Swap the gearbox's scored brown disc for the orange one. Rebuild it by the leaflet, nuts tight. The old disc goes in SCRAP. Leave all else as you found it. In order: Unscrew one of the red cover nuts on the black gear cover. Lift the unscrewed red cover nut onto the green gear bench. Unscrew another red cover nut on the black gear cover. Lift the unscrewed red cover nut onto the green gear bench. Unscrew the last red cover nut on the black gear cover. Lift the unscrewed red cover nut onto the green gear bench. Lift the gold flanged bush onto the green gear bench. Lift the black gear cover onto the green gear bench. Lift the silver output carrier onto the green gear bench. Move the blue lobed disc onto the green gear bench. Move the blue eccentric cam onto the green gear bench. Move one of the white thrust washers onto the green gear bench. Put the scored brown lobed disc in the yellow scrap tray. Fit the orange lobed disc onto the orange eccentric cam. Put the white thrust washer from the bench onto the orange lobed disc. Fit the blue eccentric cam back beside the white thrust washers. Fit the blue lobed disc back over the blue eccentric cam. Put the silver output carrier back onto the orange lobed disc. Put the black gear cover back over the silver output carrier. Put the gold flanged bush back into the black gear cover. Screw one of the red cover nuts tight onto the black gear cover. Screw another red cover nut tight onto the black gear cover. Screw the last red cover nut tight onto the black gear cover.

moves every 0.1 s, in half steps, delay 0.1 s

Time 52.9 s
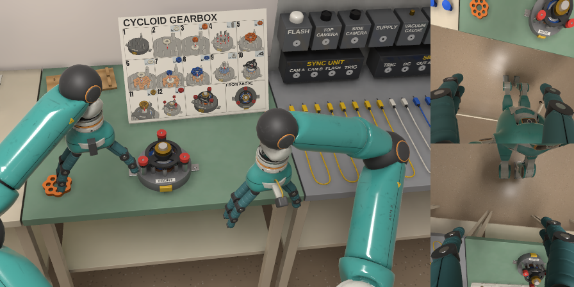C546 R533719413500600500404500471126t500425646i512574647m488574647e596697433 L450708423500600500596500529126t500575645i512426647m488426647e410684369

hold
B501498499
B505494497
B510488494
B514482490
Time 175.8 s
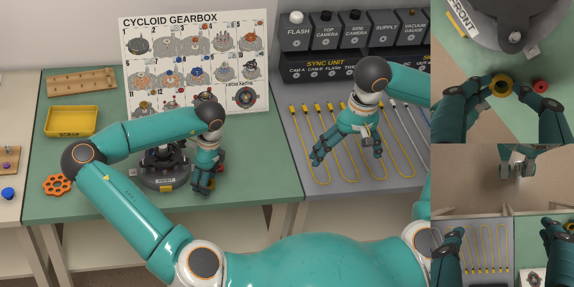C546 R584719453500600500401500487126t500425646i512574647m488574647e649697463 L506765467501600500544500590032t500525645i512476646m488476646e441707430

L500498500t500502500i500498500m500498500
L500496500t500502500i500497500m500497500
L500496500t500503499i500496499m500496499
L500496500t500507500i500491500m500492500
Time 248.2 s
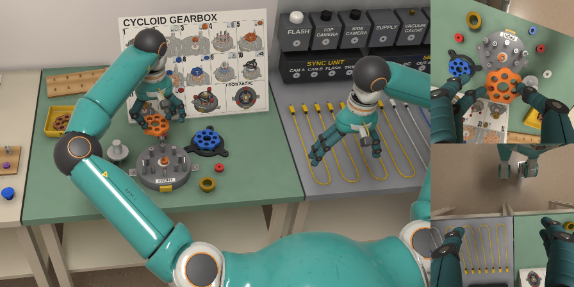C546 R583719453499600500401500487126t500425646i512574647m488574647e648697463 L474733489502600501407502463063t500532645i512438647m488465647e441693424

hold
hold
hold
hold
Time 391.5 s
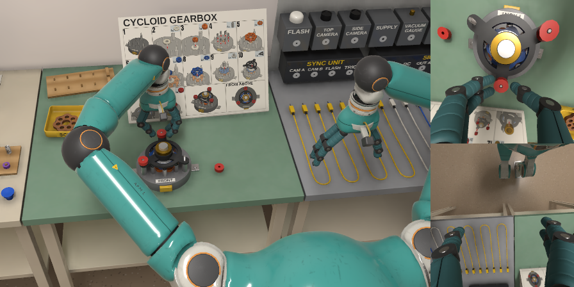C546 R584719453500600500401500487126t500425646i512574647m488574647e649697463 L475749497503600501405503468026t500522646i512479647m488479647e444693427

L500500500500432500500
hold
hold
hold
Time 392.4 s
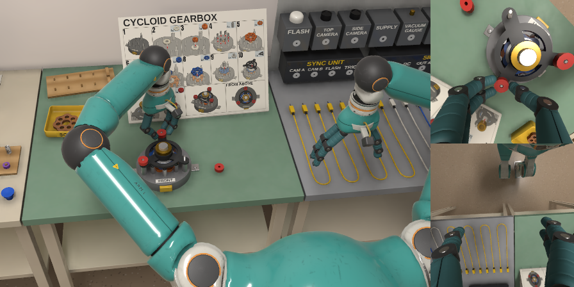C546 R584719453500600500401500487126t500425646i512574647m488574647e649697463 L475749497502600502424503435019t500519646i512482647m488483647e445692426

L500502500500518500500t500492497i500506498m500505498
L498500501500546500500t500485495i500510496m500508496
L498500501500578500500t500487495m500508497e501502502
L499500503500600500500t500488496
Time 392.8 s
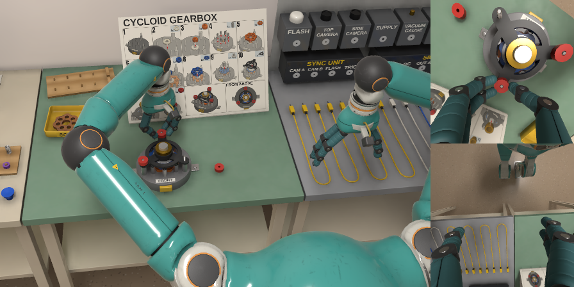C546 R584719453500600500401500487126t500425646i512574647m488574647e649697463 L475749497503600502413503451017t500518645i512483647m488484646e444693427

L501500502498610501500
L501500502498614501500t500487495i500510496m500510497
L501500502500616500500t500486494i500511496m500511496
L501500502500618500500t500484494i500513496m500512496e504506509
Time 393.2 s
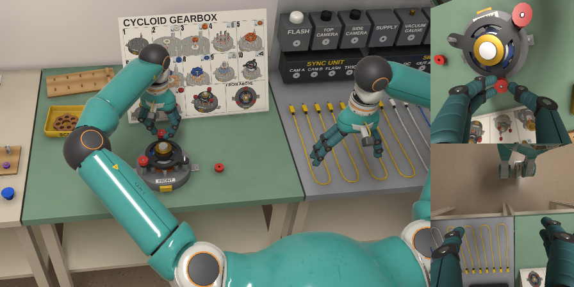C546 R584719453500600500401500487126t500425646i512574647m488574647e649697463 L475749497503600498404503529016t500518645i512484646m488484646e445695428

L501500502500618500500
L503498501500616500500
L503500501498616501500i500513495
L503500501500616500500e505502507
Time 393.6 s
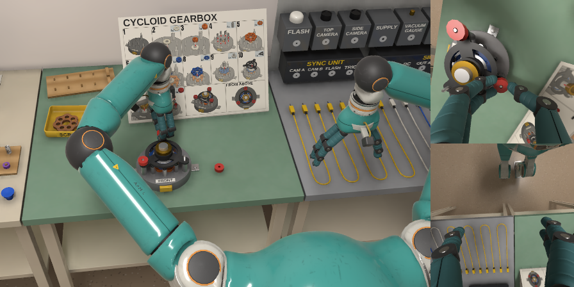C546 R584719453500600500401500487126t500425646i512574647m488574647e649697463 L475749497501600497462504593016t500517645i512484647m488484646e445697430

L502500499500616500500
L502500499500616500500
L502500499500616500500
L502500499500616500500
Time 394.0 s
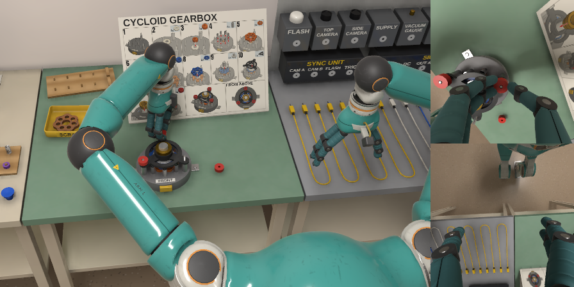C546 R584719453500600500401500487126t500425646i512574647m488574647e649697463 L476749497498600496548504588016t500517645i512484647m488484646e445699431

L501500497500616500500e495504498
L501500497500618500500
L499500498500618500500
L499500498498616501500
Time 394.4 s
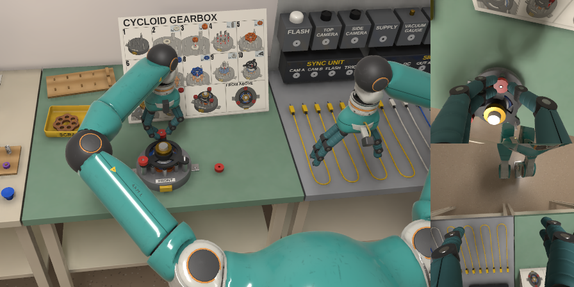C546 R584719453500600500401500487126t500425646i512574647m488574647e649697463 L476749497497600499598503519016t500517645i512484647m488484646e444700431

L499500498501616502500e493504494
L497500499500616500500
L497500499498616501500
L497500499498616501500
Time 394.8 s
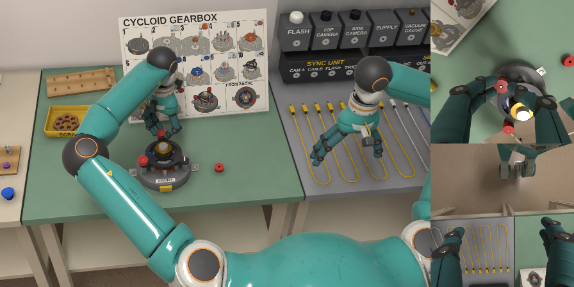C546 R584719453500600500401500487126t500425646i512574647m488574647e649698463 L476749496497600502577504436016t500517645i512484647m488484646e442702430

L497500499500616500500e493502494
L496500501500616500500
L496500501500608500500
L498500501500568500500
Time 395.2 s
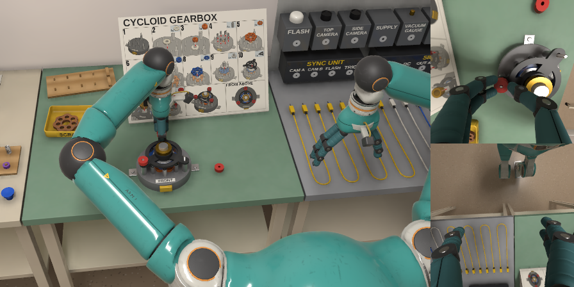C546 R584719453500600500401500487126t500425646i512574647m488574647e649697463 L475749496500600503499503400016t500517645i512484647m488484646e441704429

L498500501500524500500
hold
hold
L501500502500496500500t500488496i500509497m500509497
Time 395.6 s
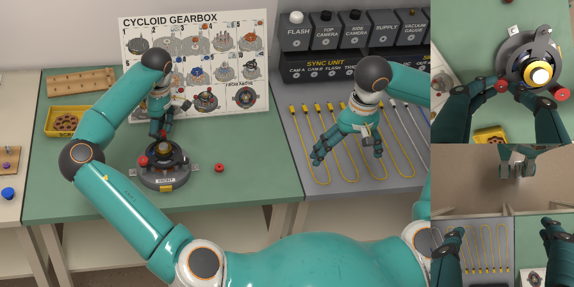C546 R584719453500600500401500487126t500425646i512574647m488574647e649697463 L475749496501600503469503405016t500517645i512484647m488484646e440705429

L501498502500486500500t500496499i500503499m500503499
L501498502500452500500t500501500i500499500m500499500
L500498500500416500500t500502500i500498500m500498500
L502498499500398500500t500503500i500497500m500497500e506484500
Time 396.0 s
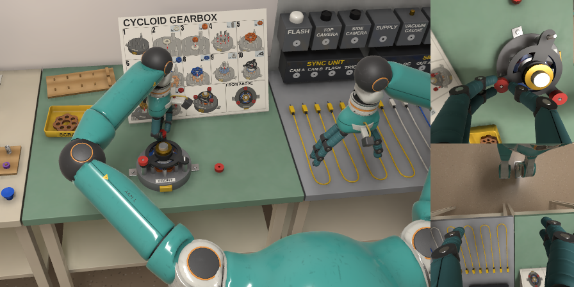C546 R584719453500600500401500487126t500425646i512574647m488574647e649697463 L475749496500600503486503401018t500519646i512483647m488484647e441705429

L503500501500392500500i500497500m500496500
L503500501502390499500t500502500i500497500
L503500501500388500500
L501500502500388500500
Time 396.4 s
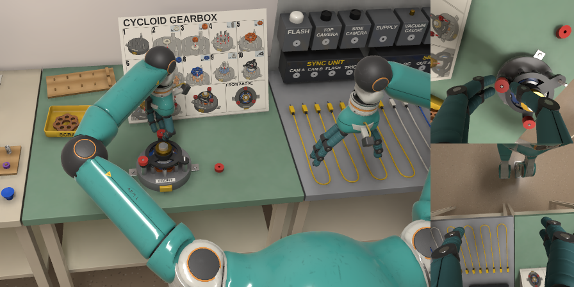C546 R584719453500600500401500487126t500425646i512574647m488574647e649697463 L476749497498600503561503421024t500522646i512480647m488480647e442703430

L501500502500390500500e510486503
L501500502502390499500
L501498502502390499500
L500500500500390500500
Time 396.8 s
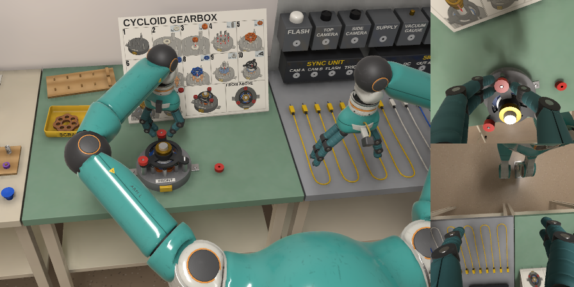C546 R584719453500600500401500487126t500425646i512574647m488574647e649697463 L476749497497600500600503493026t500522646i512479647m488479647e444700431

L499500503500388500500
L499500503500388500500e507490502
L498500501500390500500
L498500501500390500500
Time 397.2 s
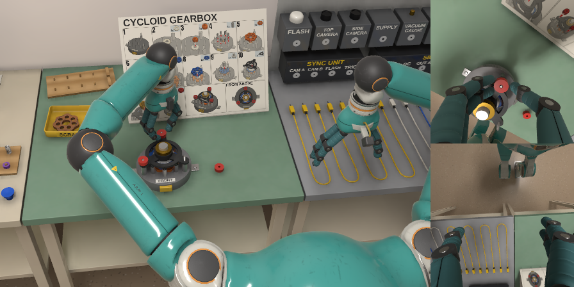C546 R584719453500600500401500487126t500425646i512574647m488574647e649698463 L476749497498600497571504570026t500522646i512479647m488479647e445699432

L498500501500390500500
L498500501500390500500e502488495
L498500501500388500500
L497500499501388502500
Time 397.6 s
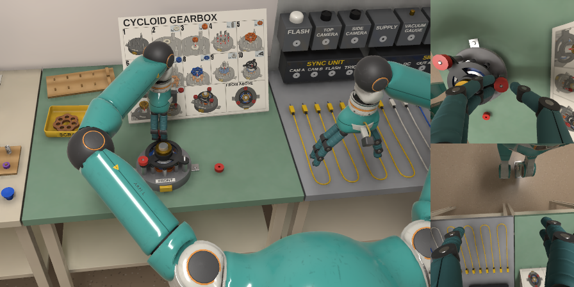C546 R584719453500600500401500487126t500425646i512574647m488574647e649698463 L475749497500600496495504600026t500522646i512479647m488479647e446698431

L497500499501390502500
L499500498502390499500e496490491
L499502498502390499500
L499500498500390500500
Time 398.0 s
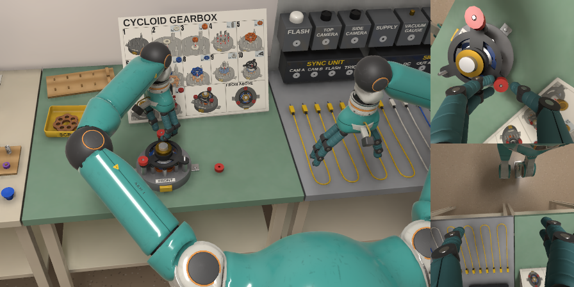C546 R584719453500600500401500487126t500425646i512574647m488574647e649697463 L475749497502600498422503562026t500522646i512479647m488479647e445696429

L499500498500388500500e499490492
L499500498502388499500
L501502497502398499500
L499502498500436500500e502490495
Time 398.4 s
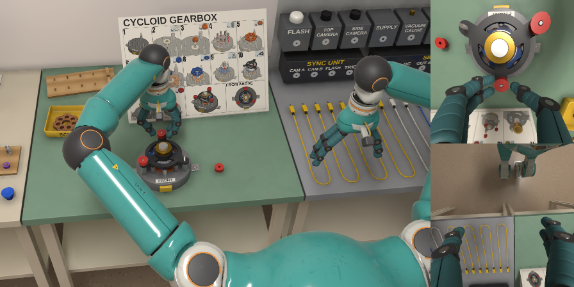C546 R584719453500600500401500487126t500425646i512574647m488574647e649697463 L475749497503600501401503483026t500522646i512479647m488479647e444694427

L500500500
hold
hold
hold
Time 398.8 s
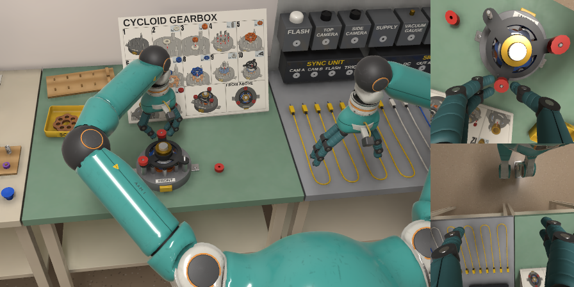C546 R584719453500600500401500487126t500425646i512574647m488574647e649698463 L475749497503600501410503456026t500522646i512479647m488479647e445693427

hold
hold
L500502500
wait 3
L500500500500502500500t500493500i500506500m500505500
L500500500500504500500
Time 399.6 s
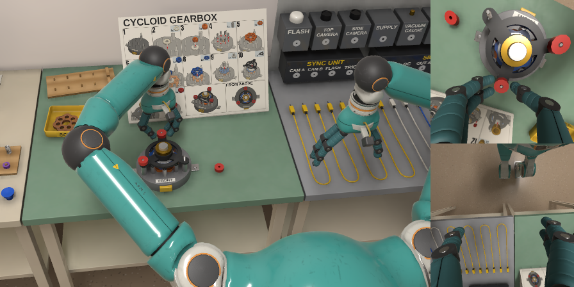C546 R584719453500600500401500487126t500425646i512574647m488574647e649697463 L475749497503600501410503456026t500522646i512479647m488479647e445693427

L500500500500506500500m500505500
L500500500500508500500t500499499i500501500m500506500
L500500500500510500500t500491496i500507497m500505498
L500500500500518500500t500477489i500517493m500515494
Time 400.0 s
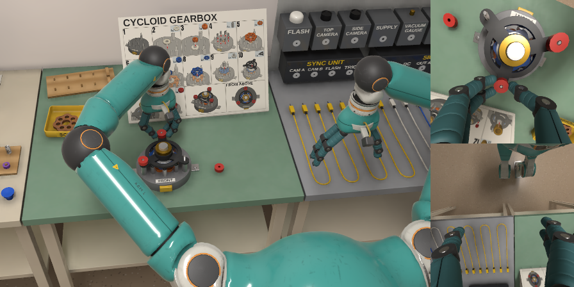C546 R584719453500600500401500487126t500425646i512574647m488574647e649697463 L475749497503600501408503460019t500519647i512482648m488483647e445693427

L499500503500546500500t500466481i500526488m500523488
L499500503500578500500t500472486i500521491m500519491
L501500504500598500500t500472486i500522491m500521491
L501498504500608500500t500470483i500524489m500523489e504506509
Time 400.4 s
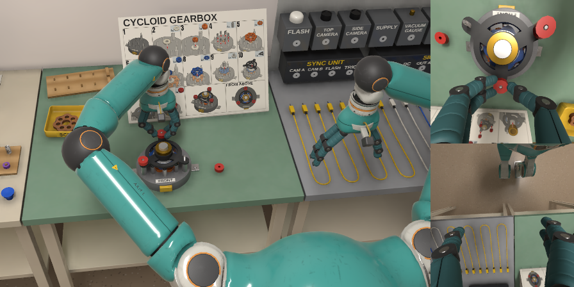C546 R584719453500600500401500487126t500425646i512574647m488574647e649697463 L475749497503600500400503494014t500516645i512484646m488484646e444694427

L501498504500614500500t500467480i500526487m500526487
L503498503500614500500t500465479i500528487m500527487
L503498503498614501500i500528486m500527486
L503498501500614500500t500466479e505502509
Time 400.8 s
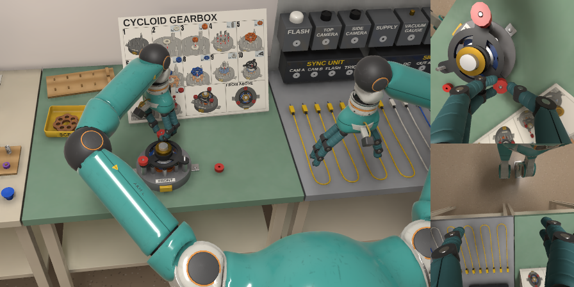C546 R584719453500600500401500487126t500425646i512574647m488574647e649697463 L475749497502600497429504571014t500516645i512484646m488484646e445697430

L504498500500614500500
L504498500500614500500
L504498499500614500500
L504498499500614500500
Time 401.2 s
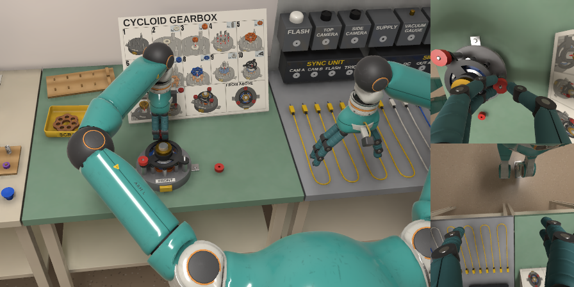C546 R584719453500600500401500487126t500425646i512574647m488574647e649697463 L475749498500600496508504600014t500515645i512485646m488484646e445698431

L501498497500614500500e498502501
L501498497500614500500
L501498497500614500500
L501498497500614500500
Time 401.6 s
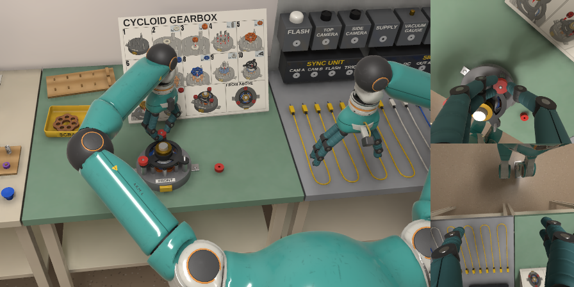C546 R584719453500600500401500487126t500425646i512574647m488574647e649697463 L476750497497600498581504558014t500515645i512485646m488484646e445700432

L499498496500614500500e493502492
L499498496500614500500
L497498499499614503500
L497498499498614501500
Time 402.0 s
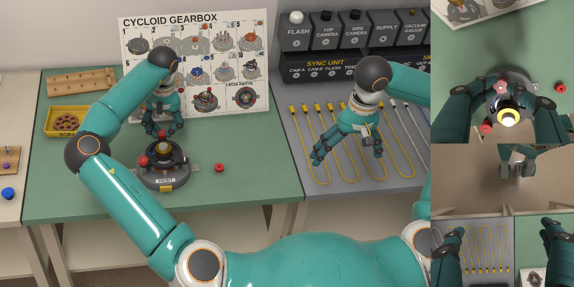C546 R584719453500600500401500488126t500425646i512574647m488574647e649697463 L476750497497600501597503476014t500515645i512485646m488484646e443701430

L496498500500614500500
L496498500500614500500e493502492
L496498500500614500500
L496498501500606500500
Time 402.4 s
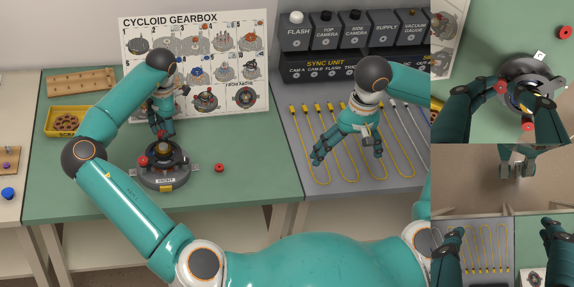C546 R584719453500600500401500487126t500425646i512574647m488574647e649697463 L476750496498600503545503411014t500516645i512484646m488485646e441703429

L501498504500568500500t500466480i500530485m500523488
hold
Li500533483m500514493
Lm500511495
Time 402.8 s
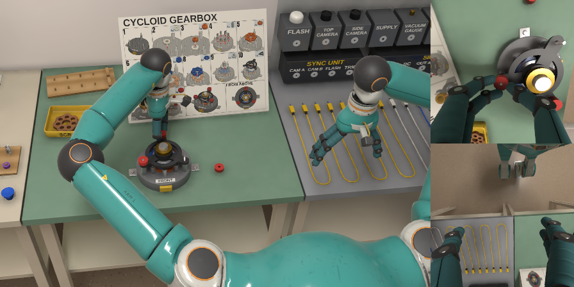C546 R583719453500600500401500487126t500425646i512574647m488574647e649697463 L474749496500600503496503400010t500515645i512482647m488494642e440704429

L510498503499506498500
L510498503499530498500
L510500503500550500500
L511500502500538500500i500535482m500509496
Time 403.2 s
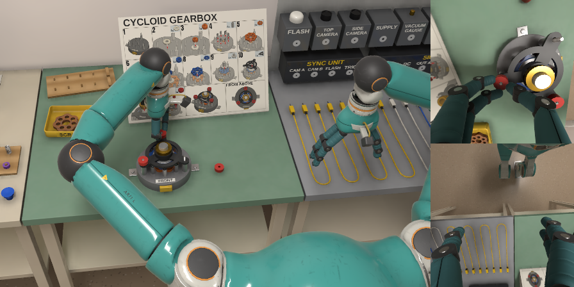C546 R584719453500600500401500487126t500425646i512574647m488574647e649697463 L474749496500600503486503401009t500514645i512481647m488495642e440705429

L511500502499516498500i500536481m500506497
Li500537481m500504499
Lt500467480m500502500
hold
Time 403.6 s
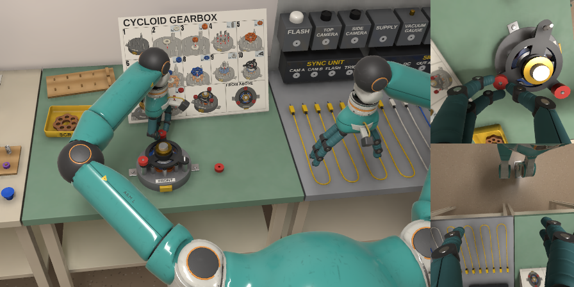C546 R584719453500600500401500487126t500425646i512574647m488574647e649697463 L474749496501600503470503405008t500514645i512480647m488498641e440705429

hold
Lt500482492i500521492m500501500
Lt500501500i500501500m500501500
Lt500502500i500499500m500498500
Lt500502500i500498500m500497501
L511500500t500502500i500496500m500494501
Lt500507499i500493499m500483503
Lt500509500i500494499m500476505
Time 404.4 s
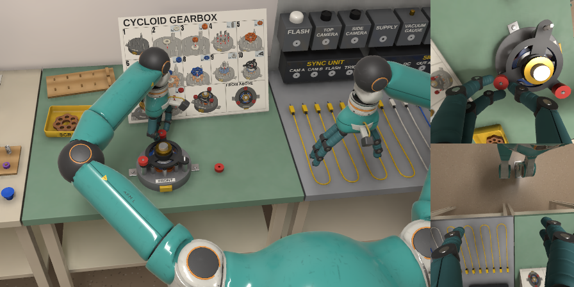C546 R584719453500600500401500487126t500425646i512574647m488574647e649697463 L474749496501600503470503405013t500518645i512477648m488499640e440705429

Lt500507500i500499499m500470507
Lm500469507
Lm500482504
L500502500500500500500m500500501
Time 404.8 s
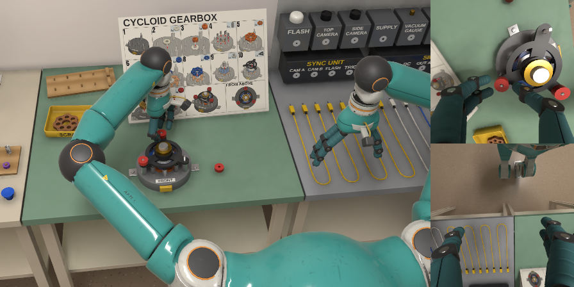C546 R584719453500600500401500488126t500425646i512574647m488574647e649697463 L475749497501600503469503405035t500526645i512473647m488473646e441705429

L499500498m500507500
L500498500
L500496500m500505499
L500482500500496500500m500502500
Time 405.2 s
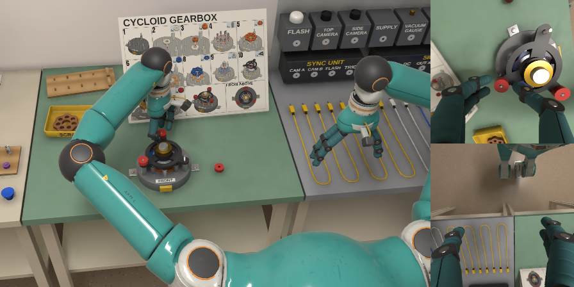C546 R584719453500600500401500487126t500425646i512574647m488574647e649697463 L475749496501600503469503405035t500526645i512474647m488472647e441705429

L502458499500492500500
L518448495500468500500e517470504
L540460487500430500500
L559478480498404501500e522468507
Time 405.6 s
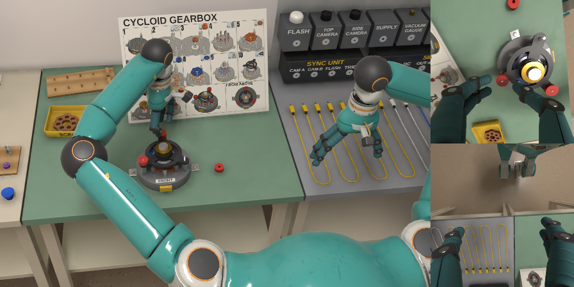C546 R584719453500600500401500487126t500425646i512574647m488574647e649697463 L477742496501600503480503402035t500526645i512474647m488474647e442702430

L567494479497396499500e523472509
L571498479499394498500e523476510
L571500477499394498500
L571502477499394498500
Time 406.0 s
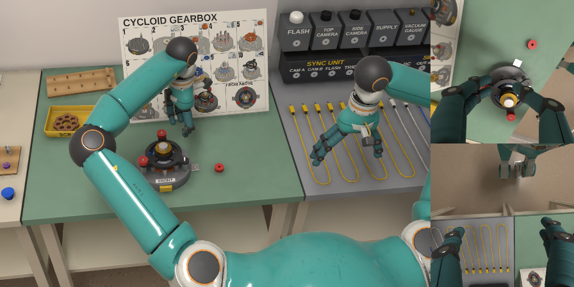C546 R584719453500600500401500487126t500425646i512574647m488574647e649697463 L491739491498600502553502415035t500526645i512474647m488474647e447696432

L571506477499394498500
L567514479501394497500e528478511
L561524481501394497500e525480510
L551536483501394497500e521488509
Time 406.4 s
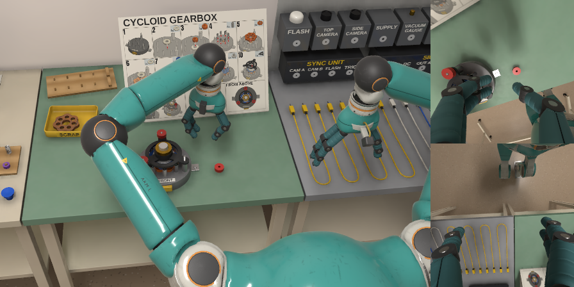C546 R584719453500600500401500487126t500425646i512574647m488574647e649697463 L506740486498600500598502479035t500526645i512474647m488474647e453692435

L538548488501394497500e514496508
L523558493501402497500e507502508
L512564498501420497500e500508506
L504562499499446498500
